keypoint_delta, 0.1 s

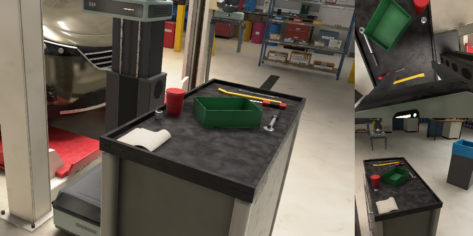R 219 226 1434, 0 100 0, -91 0 41, 110. Camera 1414, 3 36 93, 100 -9 0

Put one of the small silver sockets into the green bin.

hold
